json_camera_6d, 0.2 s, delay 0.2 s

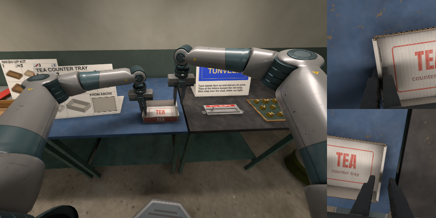R 86 -42 644, 0 73 68, 100 -3 3, 28. L -123 25 698, 0 72 69, 100 -3 3, 6. Base. Head 6 43. Camera 509, 0 -73 -68
{"right": {"position": [0.086, -0.042, 0.644], "rotation": [-0.045, -0.684, 0.728, 0.999, -0.029, 0.035], "gripper": 0.028}, "left": {"position": [-0.123, 0.025, 0.698], "rotation": [-0.044, -0.689, 0.723, 0.999, -0.032, 0.030], "gripper": 0.006}, "base": [0.000, 0.000, 0.000], "head": [0.097, 0.750]}

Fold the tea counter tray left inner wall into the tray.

{"right": {"position": [0.086, -0.042, 0.645], "rotation": [-0.047, -0.685, 0.727, 0.999, -0.031, 0.036], "gripper": 0.028}, "left": {"position": [-0.124, 0.024, 0.696], "rotation": [-0.044, -0.685, 0.727, 0.999, -0.028, 0.034], "gripper": 0.005}, "base": [0.000, 0.000, 0.000], "head": [0.096, 0.750]}
